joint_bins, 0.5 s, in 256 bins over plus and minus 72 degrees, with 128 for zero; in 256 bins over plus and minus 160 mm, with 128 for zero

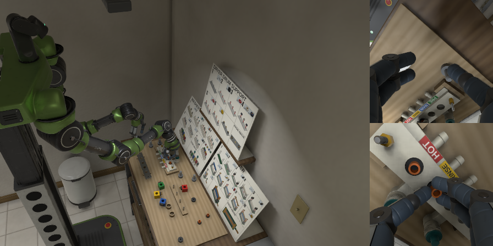R joints -31 31 54 -31 -76 -109, 590 44 55, -14 5 -99, -80 58 14, 1, tips 0 -8 144, 12 9 146, -12 12 147. L joints -5 -8 117 -25 -77 -142, 459 235 124, 0 -1 -100, 82 57 0, 39, tips 0 29 146, 12 -27 146, -12 -27 146. Torso joints 759. Base. Camera 172 -1090 1353, 31 70 -65, 92 -38 4

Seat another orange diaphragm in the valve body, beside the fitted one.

128 128 128 128 128 128 54 128 116 129 128 137 128 128 135 128 128 128 128 128 128 128 79 128 128 128 128 128 128 128 128 128 128 128 128 128
